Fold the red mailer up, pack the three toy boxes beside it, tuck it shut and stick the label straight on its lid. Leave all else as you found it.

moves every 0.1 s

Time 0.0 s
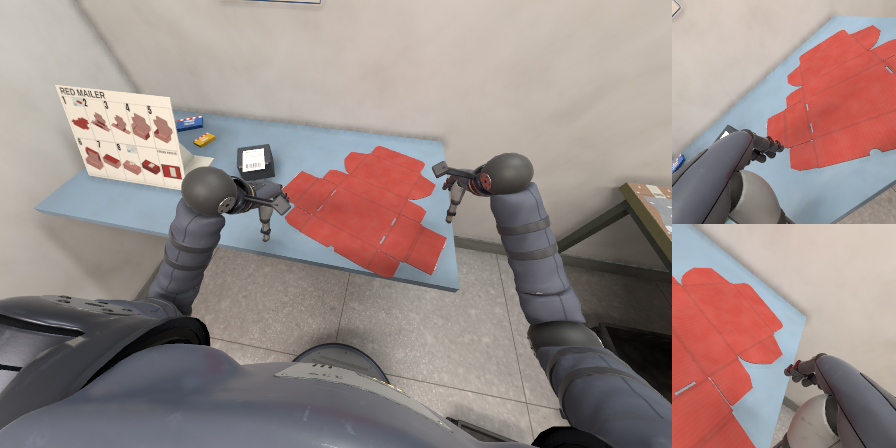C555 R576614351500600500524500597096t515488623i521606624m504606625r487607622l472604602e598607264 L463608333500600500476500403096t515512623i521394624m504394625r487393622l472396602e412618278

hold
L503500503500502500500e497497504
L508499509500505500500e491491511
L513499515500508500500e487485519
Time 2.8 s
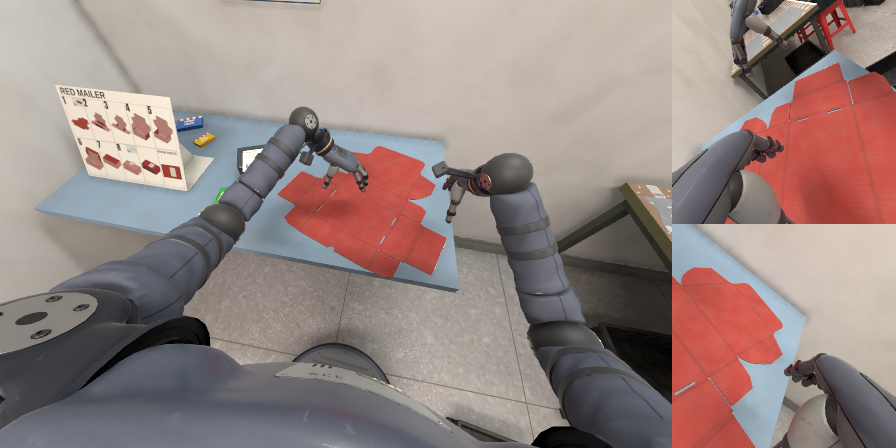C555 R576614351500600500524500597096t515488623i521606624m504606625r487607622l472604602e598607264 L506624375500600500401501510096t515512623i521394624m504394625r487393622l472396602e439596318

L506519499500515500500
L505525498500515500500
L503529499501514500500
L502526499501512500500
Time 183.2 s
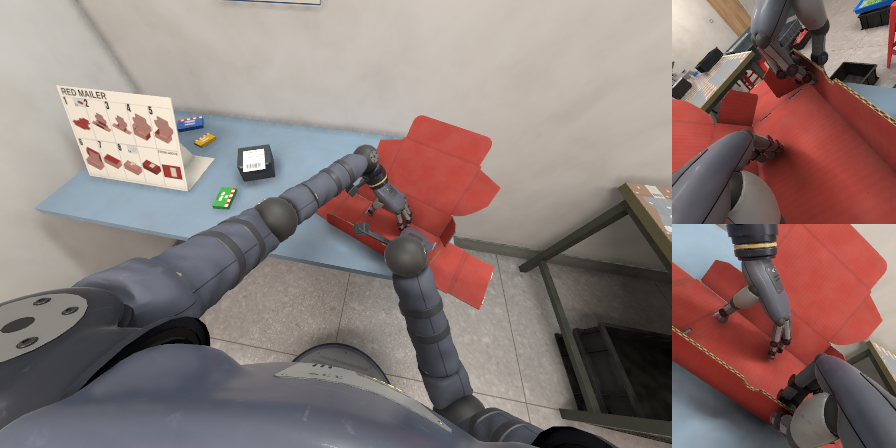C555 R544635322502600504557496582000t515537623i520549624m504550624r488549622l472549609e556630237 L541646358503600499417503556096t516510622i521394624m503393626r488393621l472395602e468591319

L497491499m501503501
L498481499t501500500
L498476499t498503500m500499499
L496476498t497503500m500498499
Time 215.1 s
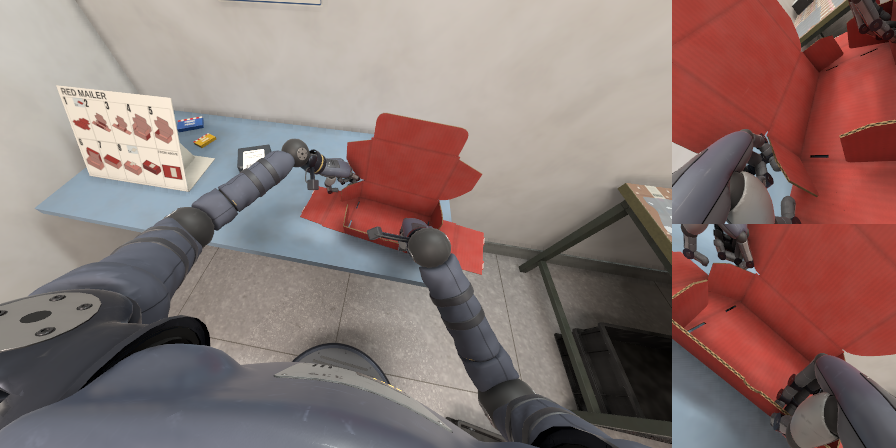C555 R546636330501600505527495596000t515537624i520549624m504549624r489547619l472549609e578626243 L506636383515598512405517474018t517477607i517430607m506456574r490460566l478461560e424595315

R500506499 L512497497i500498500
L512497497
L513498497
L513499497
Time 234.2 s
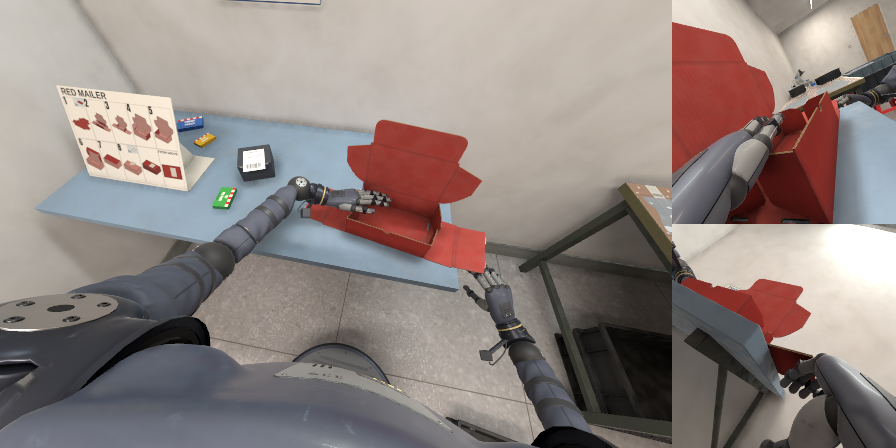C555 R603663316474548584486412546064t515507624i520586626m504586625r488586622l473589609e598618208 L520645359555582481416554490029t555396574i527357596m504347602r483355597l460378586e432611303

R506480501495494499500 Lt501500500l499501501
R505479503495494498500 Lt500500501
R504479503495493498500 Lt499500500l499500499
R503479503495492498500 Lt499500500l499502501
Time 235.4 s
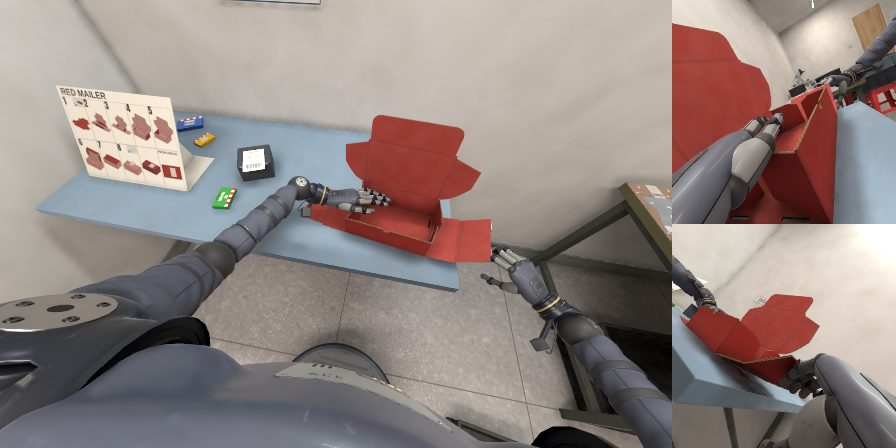C555 R605645318458561567468421552064t515507624i521586626m504586625r488586622l473589609e619599208 L520645359554582480416553489030t556396574i527357596m504347602r483355597l460379586e432611303

hold
Lt502501500l500500501
Lt498499500
R499499500i500500499 Ll501501502
Lt499500500l501501502
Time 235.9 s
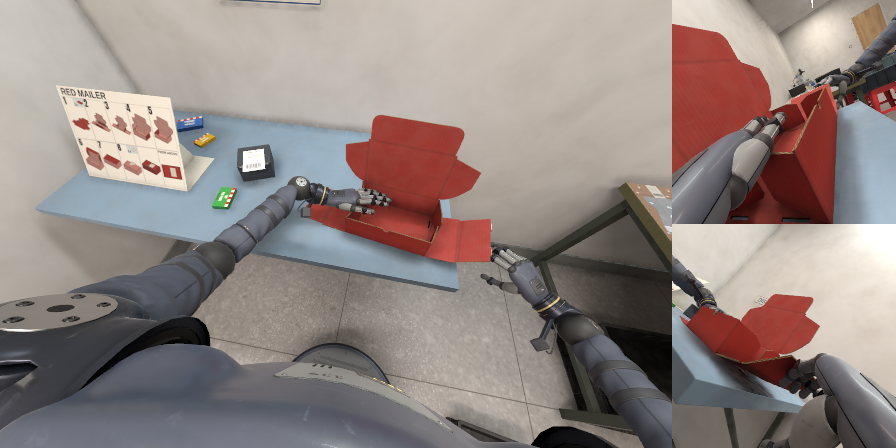C555 R605645318458561567468421552064t515507624i521585625m504586625r488586622l473589609e619599208 L520645359554582480416553489030t557397574i527357596m504347602r483355597l460377584e432611303

Lt498499500
Ri500502500 Lt498499500
Lt498499500
hold
Lt499500500
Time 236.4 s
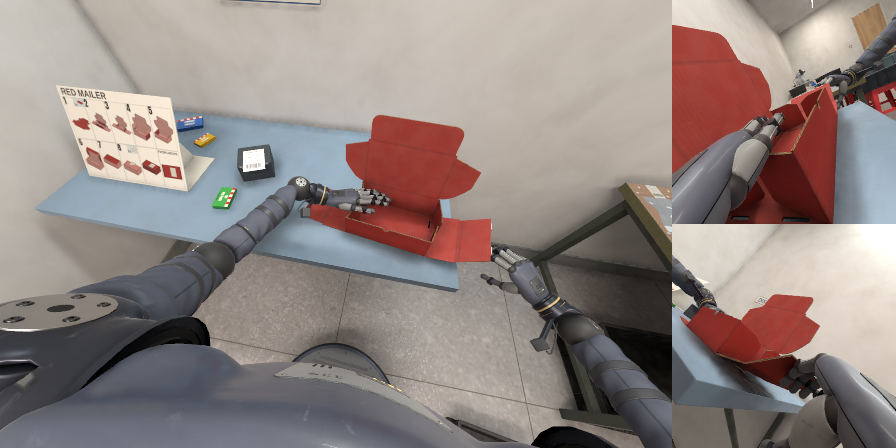C555 R605645318458561567468421552064t515507624i521586625m504586625r488586622l473589609e619599208 L520645359555582481416554490029t555396574i527357596m504347602r483355597l460376583e432611303

R500498501 Ll500503504
R500495502500498500500 L501506499499501500500
R499491503500497499500 L501506500500501500500
R498488504499496499500 L501506500500500500500t499499500l500503503
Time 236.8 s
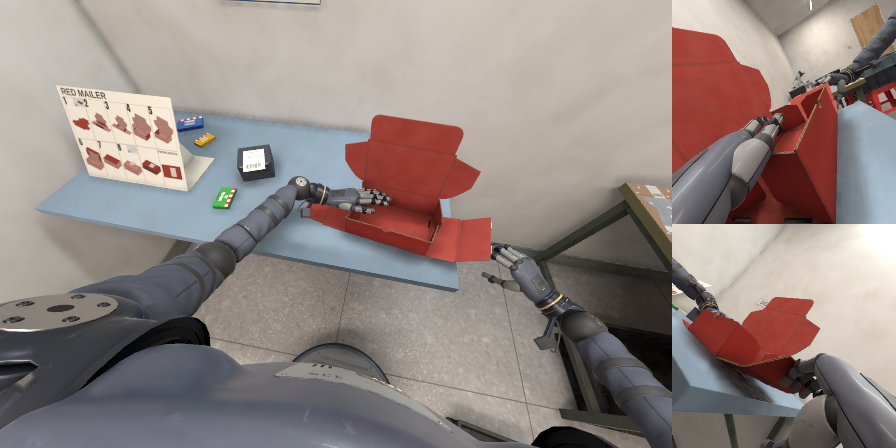C555 R604642319457562566466421552064t515507624i521586625m504586625r488586622l473589609e620598208 L521645359555581482417555491029t555396574i527357596m504347602r483355597l460376584e432611303

R498485505499495499500 L501506501500500501500t498499500l500503504
R497484505499494499500 L501505501500500501500t499499500
R495485506498493499500 L502504501
R494485508498493499500i500499500 Ll500503503
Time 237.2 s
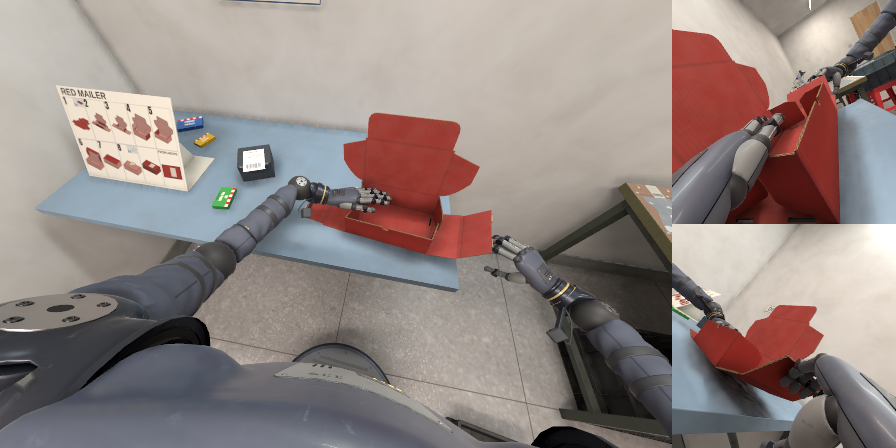C555 R603636321452564560460423550064t515507624i521587625m504586625r488586622l473589609e624593211 L521645360556582484417555492029t555396574i527357596m504347602r483355597l460377585e433611304

R493485510499492499500 Lt501500500
R492486510499492499500 Ll500502501
R492487510498492499500 Ll501502501
R491488510498492498500 Lt498500500l501501501
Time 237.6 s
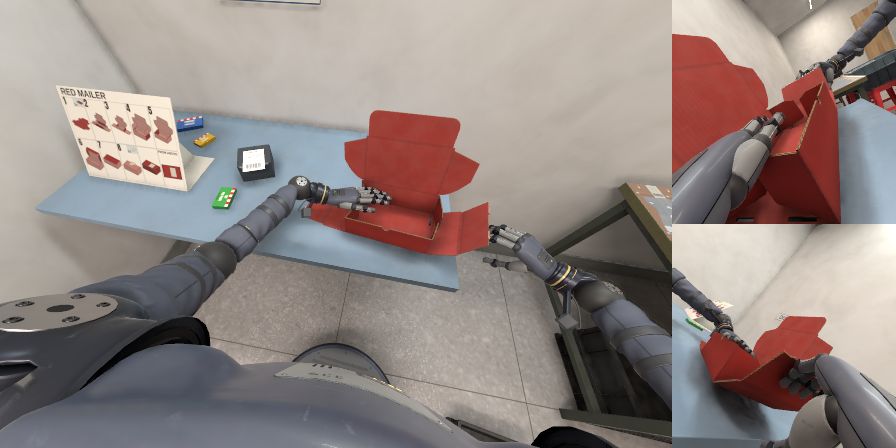C555 R599630324446565553454424546063t515507624i521585625m504585625r488586622l473589609e627590217 L521645360555582484417555491029t556396574i527357596m504347602r483355597l460379586e433611304

R492488510498492498500i500501500 L500505498499501500500t500501501l501503503
R491488510498491498500m500502499 Ll501502503
R491489511498491498500m500502500 Lt500500501l501502502
R490490512499491498500 Lt501500500l501500501
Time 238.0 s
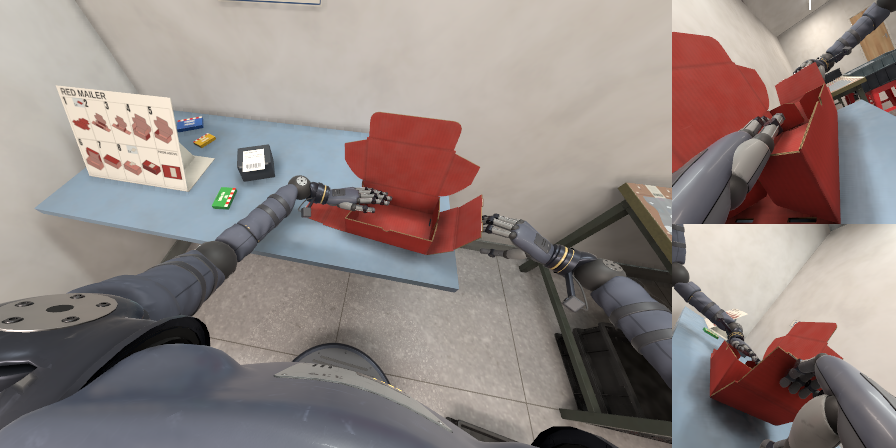C555 R595625328442568544446427541064t515507624i521586625m504586625r488586622l473589609e628589225 L521645360555581483417555492029t555396575i527357596m504347602r483355597l461380588e433610304

R490491511499492498500m500502500 Ll500499500
R490492511499493499500m500502500
R491493509499494499500 Ll499499499
R492495508499495499500 Ll499499498
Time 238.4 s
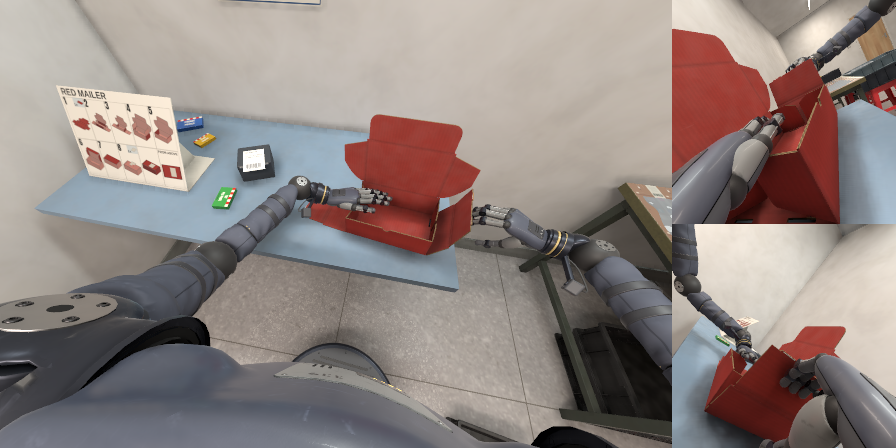C555 R591622332439570537440429536064t515507624i521586625m504587625r488586622l473589609e627589232 L521645360555582483417555492029t555396575i527357596m504347602r483355597l461378586e433611304

R495497505
hold
Lt501501500l499500500
Ll499501501
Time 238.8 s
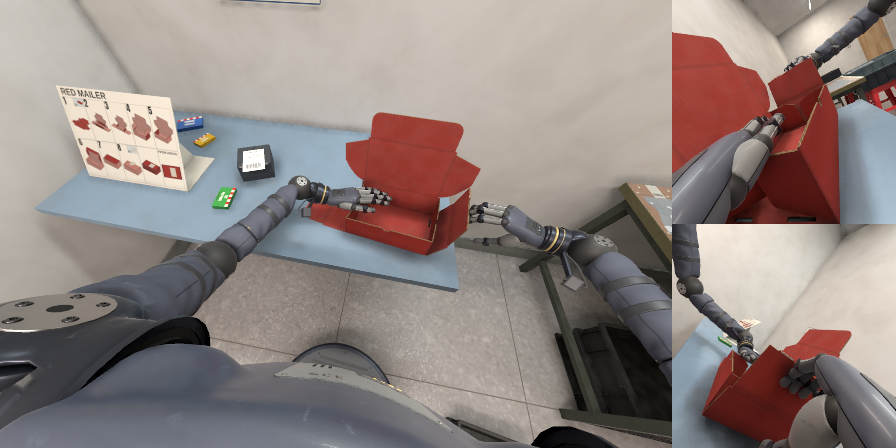C555 R590621333439570536440429536064t515507624i521586625m504587625r488586622l473589609e627589234 L521645360555582483417555492029t555396575i527357596m504347602r483355597l460376584e433610304

Ll499501501
Lt501500499
Lt503501500l499501501
Rm500501501
R498499502500499499500 Lt503501500
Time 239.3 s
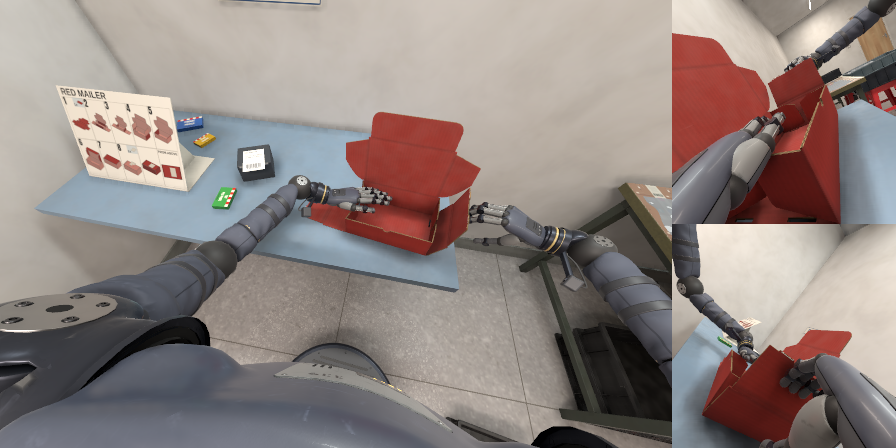C555 R590621333439570536440429536064t515507624i521586625m504587626r488586622l473589609e627589234 L521645360555582483417555492030t557397574i527357596m504347602r483355597l460377585e433610304

R496498503500498499500 L500506498
R494497505500497500500 L499506498499500500500t501500500
R492497507499496500500
R489497509500495500500 L499506498499500500500t499500500
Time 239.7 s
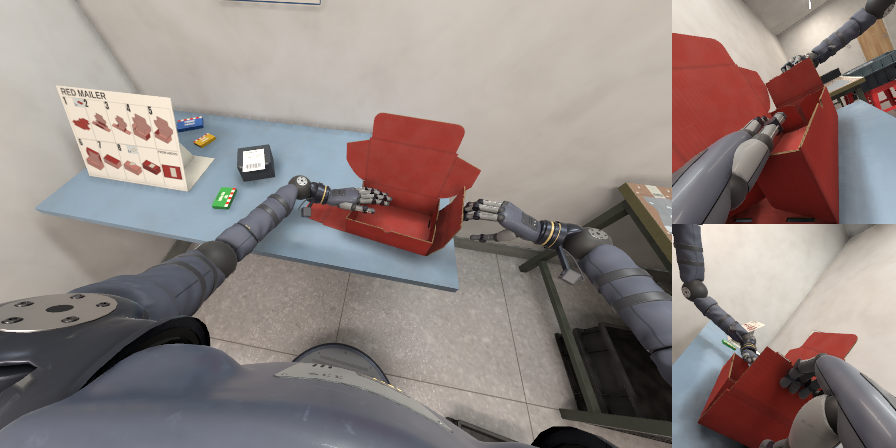C555 R587620335437571533437429533064t515507624i521586625m504587626r488586622l473589609e627589237 L521645360555582482416554491030t558397574i527357596m504347602r483355597l460377585e433610304

R488497509500495500500m500500499 L499506498l500500501
R487498509500495501500 L499506498498500500500t499500500
R487498509500496501500 Lt499500500l501501501
R487499510500496501500 L499507498l500501501
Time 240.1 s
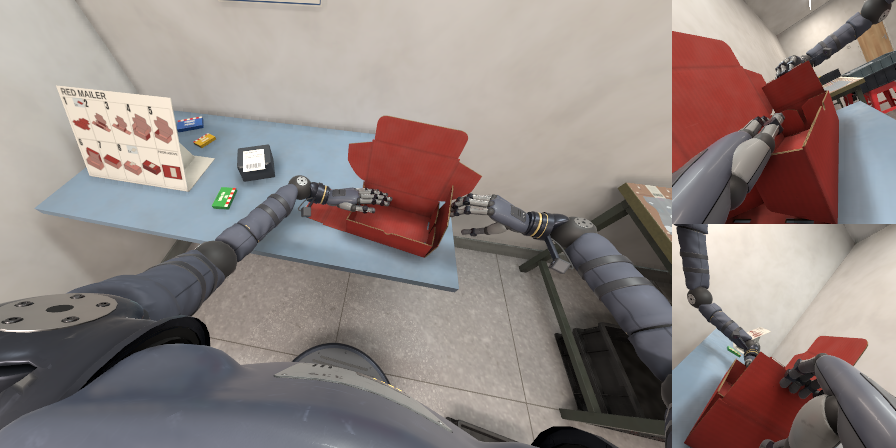C555 R582619338434570529436428528064t515507624i521585625m504587625r488586622l473589609e624591244 L521645359555582481416554491029t554396574i527357596m504347602r483355597l461377585e433610304

R487500509500496500500i500502500 L498507498
R487502509501497502500 L498507498498499501500l499501501
R488503507502499504500
R487504506502500506500i500502501 L499507497
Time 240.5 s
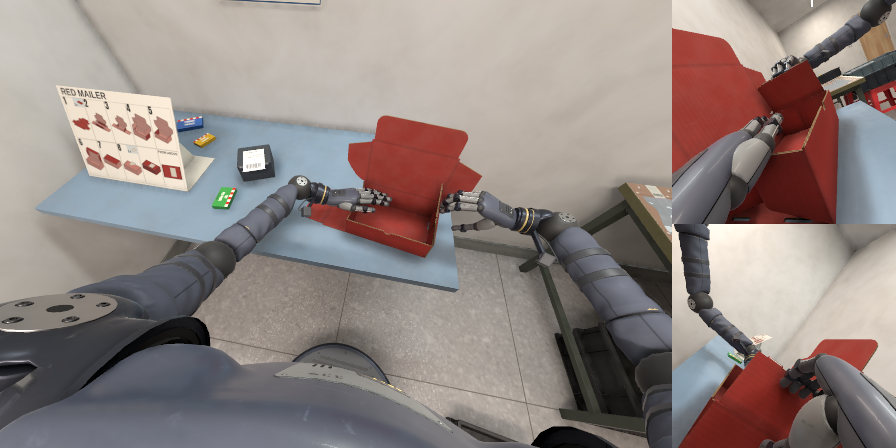C555 R576619341431566527438425525064t515507624i521586625m504587625r488586622l473589609e621593249 L521645359554582481416553490029t553396574i527357596m504347602r483355597l460377585e432610304

R487506505503500507500 L499508497
R486507505502500505500 L499508497498500500500
R486508506501500502500 L498508497t501500501
R487507506499500498500
